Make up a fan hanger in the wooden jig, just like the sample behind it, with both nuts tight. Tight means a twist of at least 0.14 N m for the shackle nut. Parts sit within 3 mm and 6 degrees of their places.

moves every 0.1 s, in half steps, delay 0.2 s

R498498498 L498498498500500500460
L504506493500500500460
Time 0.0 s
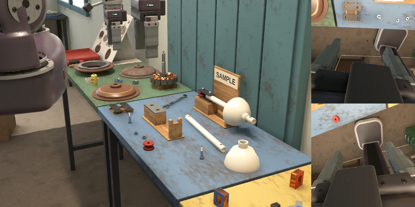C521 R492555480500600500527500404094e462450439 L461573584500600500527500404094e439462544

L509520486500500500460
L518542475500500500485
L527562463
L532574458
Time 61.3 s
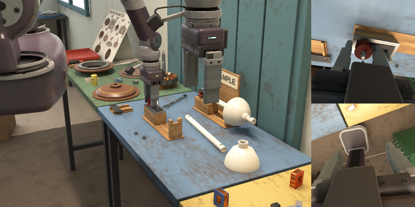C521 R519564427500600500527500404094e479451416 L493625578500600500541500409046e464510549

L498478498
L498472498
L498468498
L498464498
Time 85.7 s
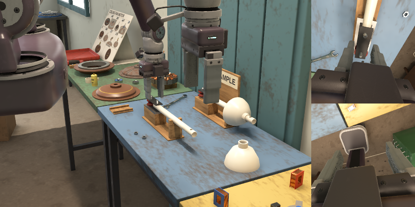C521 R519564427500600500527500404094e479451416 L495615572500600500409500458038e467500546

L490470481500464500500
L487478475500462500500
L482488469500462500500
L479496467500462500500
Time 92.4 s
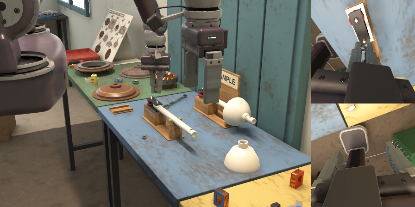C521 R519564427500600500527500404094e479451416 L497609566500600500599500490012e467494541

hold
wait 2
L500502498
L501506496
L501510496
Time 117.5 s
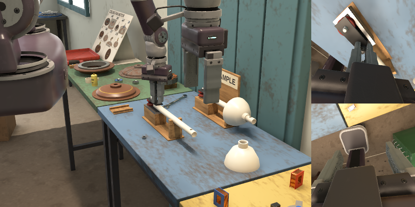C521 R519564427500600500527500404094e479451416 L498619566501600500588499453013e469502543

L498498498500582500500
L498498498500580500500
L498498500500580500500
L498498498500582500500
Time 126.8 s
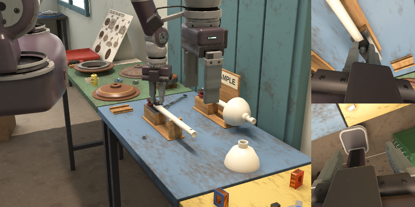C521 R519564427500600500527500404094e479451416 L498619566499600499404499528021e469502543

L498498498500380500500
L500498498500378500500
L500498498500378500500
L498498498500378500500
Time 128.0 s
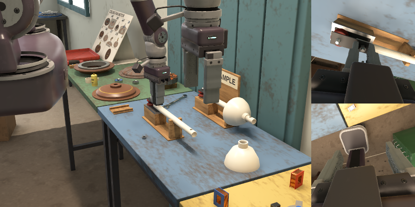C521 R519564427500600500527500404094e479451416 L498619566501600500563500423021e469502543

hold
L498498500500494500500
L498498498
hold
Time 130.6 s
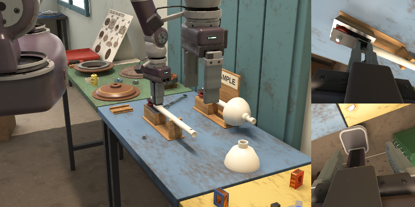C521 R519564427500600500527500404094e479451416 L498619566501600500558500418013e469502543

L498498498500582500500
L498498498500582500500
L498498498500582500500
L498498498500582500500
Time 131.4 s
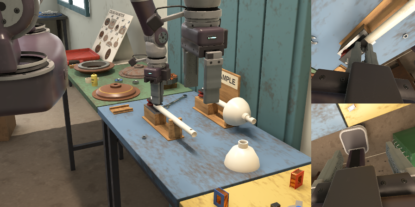C521 R519564427500600500527500404094e479451416 L498619566500600500444500417013e469502543

L498498498500538500500
hold
hold
L498498498500500500508
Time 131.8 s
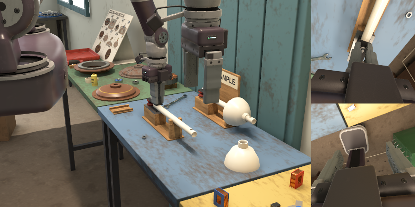C521 R519564427500600500527500404094e479451416 L498619566500600500417499444013e469502543

hold
hold
hold
L498498500500500498497
hold
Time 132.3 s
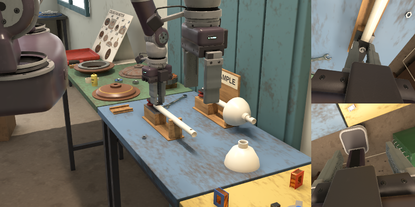C521 R519564427500600500527500404094e479451416 L498619566500600499417499445021e470502543

L498496500500500500497
hold
L498498498500500500497
hold
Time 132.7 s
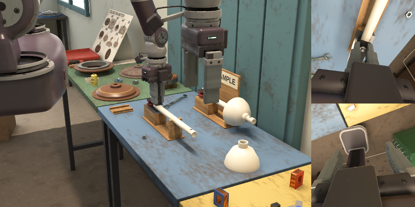C521 R519564427500600500527500404094e479451416 L498619566500600500417500445015e469502543

L498498498500500500497
hold
L498500498500500500497
hold
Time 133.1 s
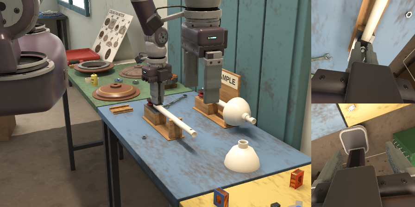C521 R519564427500600500527500404094e479451416 L498619566500600499417500445013e469502543

hold
L498498498
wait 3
L498498498500510500500
L498498498500522500500
L498498498500530500500
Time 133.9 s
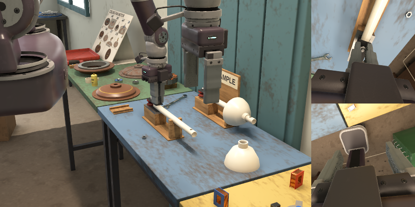C521 R519564427500600500527500404094e479451416 L498619566500600500416500445013e469502543

L498498498500532500500
L498498498500532500500
L498498498498532500500
L498498498498532500500
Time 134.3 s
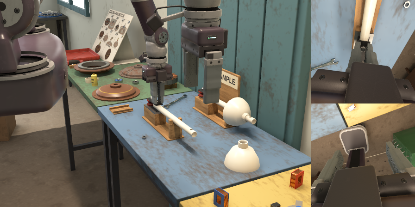C521 R519564427500600500527500404094e479451416 L498619566500600500407500464013e469502543

L498498500500532498500
L498498500500532498500
L498498498500530500500
L498498498500530500500
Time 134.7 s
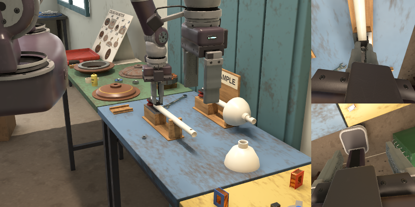C521 R519564427500600500527500404094e479451416 L498619566500600499401500487013e469502543

L498498498500532500500
L498498498500532500500
L498498498500530500500
L498498498500530498500
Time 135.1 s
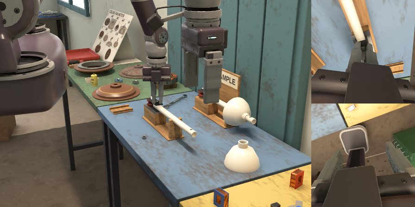C521 R519564427500600500527500404094e479451416 L498619566500600499401500511013e469502543

L498498498500520498500
L498498498500508500500
hold
hold
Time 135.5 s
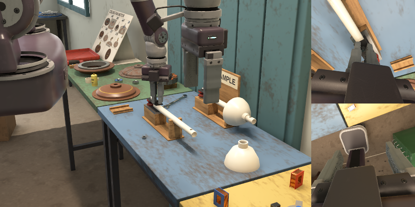C521 R519564427500600500527500404094e479451416 L498619566500600499404500528013e469502543

L498498498500500500509
hold
hold
hold
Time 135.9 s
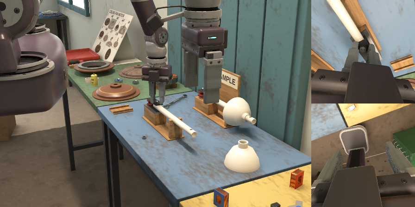C521 R519564427500600500527500404094e479451416 L498619566500600499404500528022e469502543

hold
L498498500500482500500
L498498500500436500500
L498498500500396500500
L498498500500380500500
L498498498500378500500
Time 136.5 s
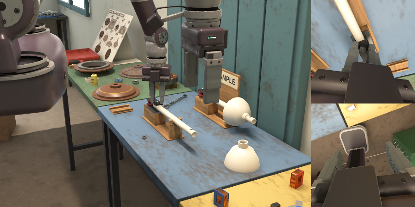C521 R519564427500600500527500404094e479451416 L498619566500600499400500508022e469502543

L498496498500378502500
L498496498500378502500
L500498500500378502500
L500498500500378502500
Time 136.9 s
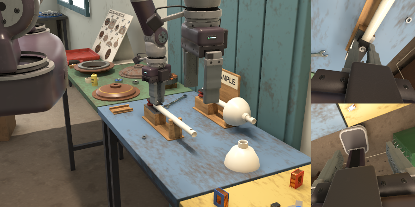C521 R519564427500600500527500404094e479451416 L498619566500600499431499428022e469502543

L498498498500378500500
L498498498502378500500
L498498498500378502500
L498498498500380502500
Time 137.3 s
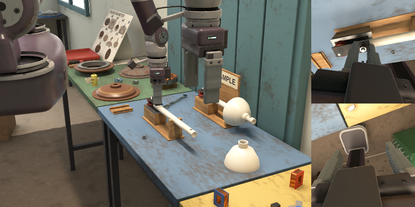C521 R519564427500600500527500404094e479451416 L498619566500600499513499401022e469502543

L498498500500378500500
L498498500500396500500
L498498498500442500500
hold
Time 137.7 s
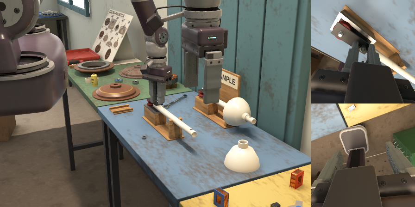C521 R519564427500600500527500404094e479451416 L498619566500600499586500448022e469502543

hold
hold
L498496500500500500500
hold
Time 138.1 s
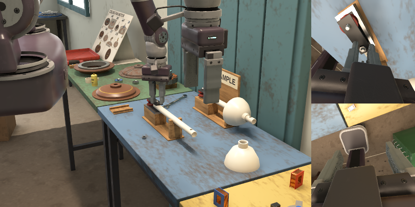C521 R519564427500600500527500404094e479451416 L498619566500600499596500472022e469502543

hold
hold
L498498498500500500497
hold
L498498498500500500497
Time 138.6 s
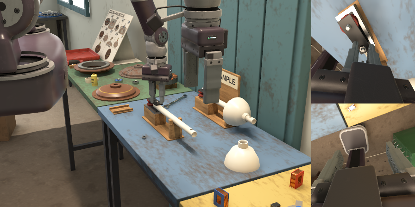C521 R519564427500600500527500404094e479451416 L498619566500600499596500472021e469502543

hold
L498498500500500498497
hold
L498498498500500500497
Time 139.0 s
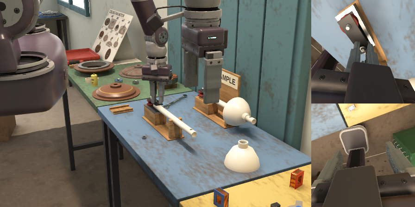C521 R519564427500600500527500404094e479451416 L498619566500600499596500472016e469502543

hold
L498498498500500500497
hold
hold
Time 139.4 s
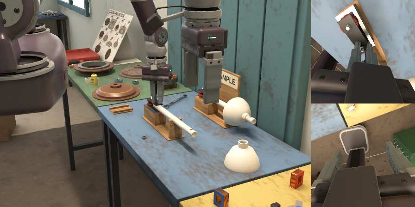C521 R519564427500600500527500404094e479451416 L498619566500600499596499472013e469502543

L498498498500500500497
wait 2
L498498498500512500500
L498498498500544500500
L498498498500570500500
L498498498500580500500
L498498498500580498500
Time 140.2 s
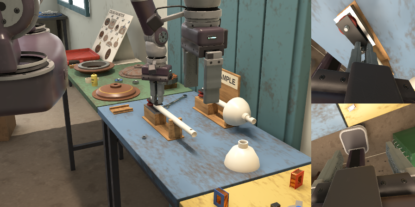C521 R519564427500600500527500404094e479451416 L498619566500600499591500459013e469502543

L498498498500580498500
L498498498500582500500
L498498498500582500500
L498498498500582500500
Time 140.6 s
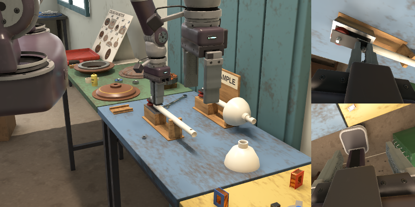C521 R519564427500600500527500404094e479451416 L498619566500600499553499415013e469502543

L498498498500580500500
L498498498500580500500
L498498498500580498500
L498498498500580498500
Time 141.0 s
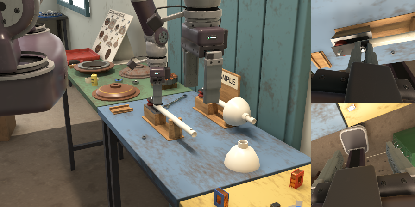C521 R519564427500600500527500404094e479451416 L498619566500600499496499400013e469502543

L498498498500580500500
L498498498500582500500
L498498498500580500500
L498498498500580500500
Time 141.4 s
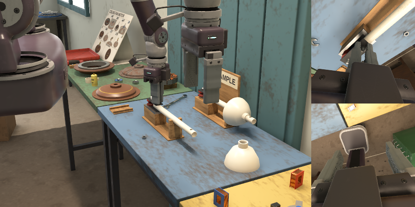C521 R519564427500600500527500404094e479451416 L498619566500600499440499420013e469502543

L498498498500582500500
L498498498500580498500
L498498498498580498500
L498498498498580500500
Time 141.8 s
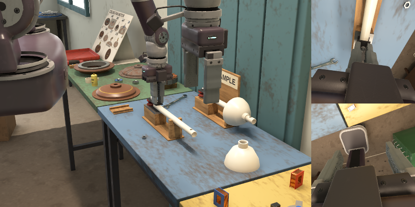C521 R519564427500600500527500404094e479451416 L498619566499600500405499468013e470502543

L498498498500570500500
L498498498500538500500
hold
hold
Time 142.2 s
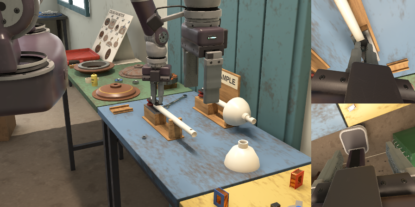C521 R519564427500600500527500404094e479451416 L498619566499600499403500523013e469502543

L498498498500500500509
hold
hold
hold
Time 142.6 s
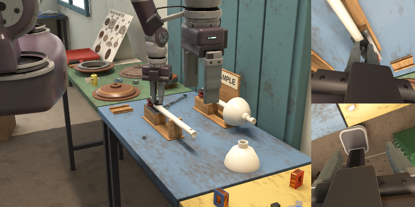C521 R519564427500600500527500404094e479451416 L498619566499600499404500528022e469502543

L498498500500482500500
L498498500500436500500
L498498500500396500500
L500496498500380500500
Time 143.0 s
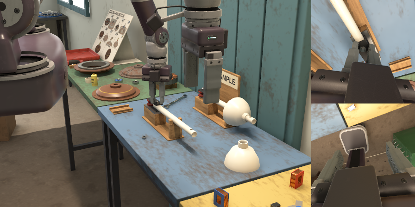C521 R519564427500600500527500404094e479451416 L498619566499600499402499518022e469502543

L498496498500378502500
L498498498500378502500
L498498500502378502500
L500498500502378500500
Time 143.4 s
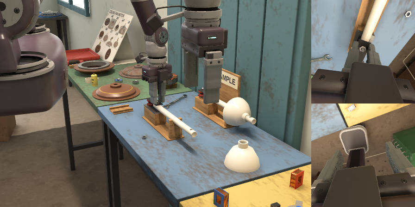C521 R519564427500600500527500404094e479451416 L498619566500600498423499436022e469502543

L500498498500376500500
L498498498500376500500
L497498497500378502500
L498498498500378500500
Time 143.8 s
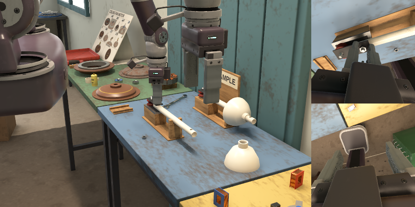C521 R519564427500600500527500404094e479451416 L498619566500600499502499400022e469502543

L498498498500378500500
L498498500500378500500
L498498500500398500500
L498498498500442500500
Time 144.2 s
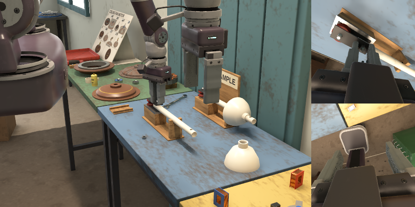C521 R519564427500600500527500404094e479451416 L498619566501600499579499439022e469502543

hold
hold
hold
hold
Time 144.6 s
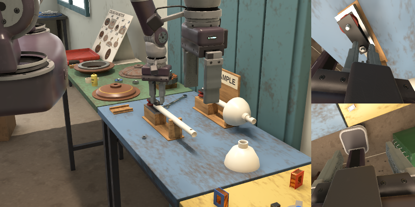C521 R519564427500600500527500404094e479451416 L498619566501600500596499472022e469502543

L498498500500500500497
L498498500500500500497
L498498500500500500497
hold
L498496498500500500497
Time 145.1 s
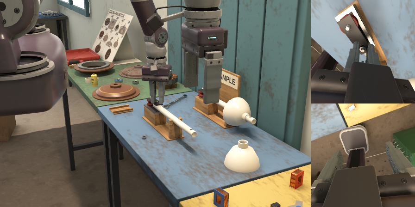C521 R519564427500600500527500404094e479451416 L498619566501600499596499472016e469502543

hold
L498498498500500500497
hold
L498498498500500500497
hold
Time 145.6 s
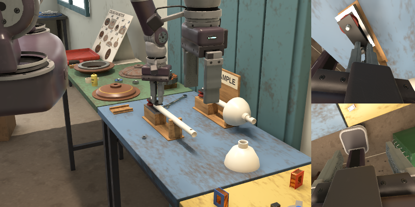C521 R519564427500600500527500404094e479451416 L498619566500600499596499472013e469502543

hold
hold
L498498498500500500497
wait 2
L498498498500512498500
L498498498500544498500
L498498498500570500500
L498498498500580500500
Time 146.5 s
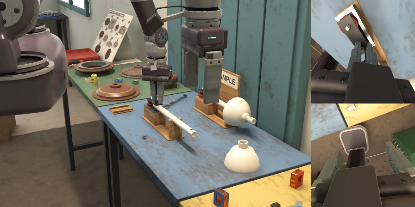C521 R519564427500600500527500404094e479451416 L498619566501600500595499469013e469502543

L498498498500580500500
L498498498500580500500
L498498498500580500500
L498498498500582500500
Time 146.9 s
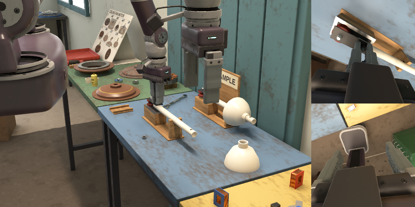C521 R519564427500600500527500404094e479451416 L498619566500600499565499424013e469502543

L498498498498582500500
L498498498498580498500
L498498498500580498500
L498498498500580500500
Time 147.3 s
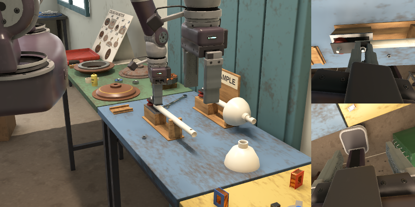C521 R519564427500600500527500404094e479451416 L498619566500600499517499402013e469502543

L498498498500582500500
L498498500500580498500
L498498500500580498500
L498498500500580500500
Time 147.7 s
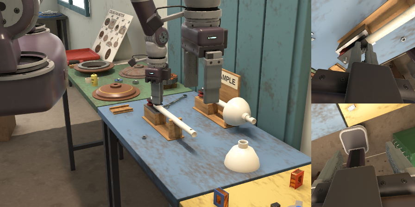C521 R519564427500600500527500404094e479451416 L498619566500600498452498412013e469503543

L498498500500582500500
L498498500500582498500
L498498500500580498500
L498498500500582498500
